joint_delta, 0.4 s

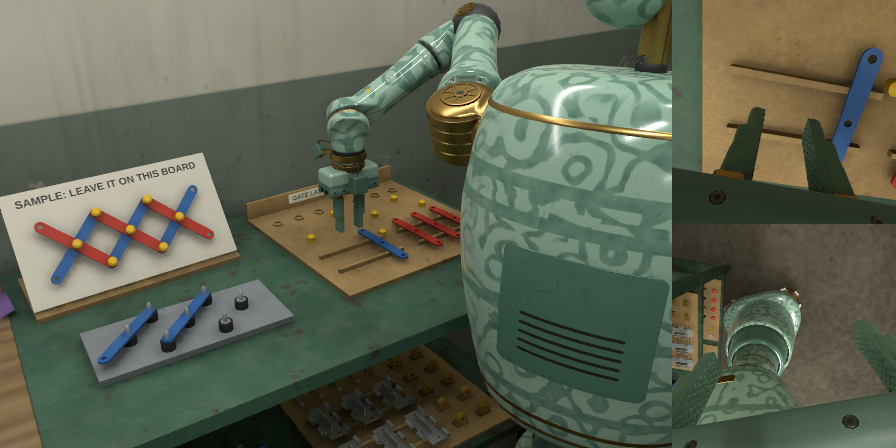R joints 137 51 -96 123 -97 120 -148, 344 -201 332, 0 0 -100, 0 -100 0, 110. L joints 118 16 110 133 -69 -68 -62, 159 515 84, 0 1 -100, 91 -41 -1, 32. Torso joints 322. Base. Camera -804 -140 628, 74 53 -42, 57 -82 -3

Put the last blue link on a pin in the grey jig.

R500499501500501500501500 L494416590462497548643500
